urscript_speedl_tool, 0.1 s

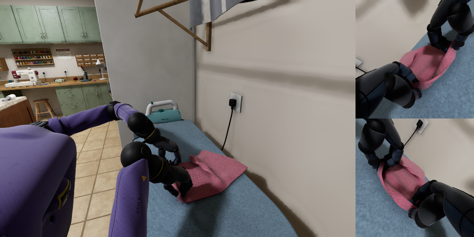R -14 390 396, 6 100 2, 90 -6 43, 1, tips 18 33 103, 26 49 106, 7 49 106. L -42 390 532, 6 100 -1, -100 6 0, 0, tips 20 -34 103, 26 -49 106, 7 -49 106. Camera 1295, -1 36 93, 100 4 0

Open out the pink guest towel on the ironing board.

speedl(in_tool([0.003, 0.022, -0.135, -0.10, -0.06, 0.00]), a=5) # right
rq_move(255) # right
set_thumb([0.000, 0.000, 0.000]) # right
set_index([0.000, 0.000, 0.000]) # right
set_middle([0.000, 0.000, 0.000]) # right
speedl(in_tool([-0.005, -0.014, -0.139, 0.10, -0.07, -0.04]), a=5) # left
rq_move(255) # left
set_thumb([0.000, 0.000, 0.000]) # left
set_index([0.000, 0.014, -0.010]) # left
set_middle([0.000, 0.011, 0.005]) # left
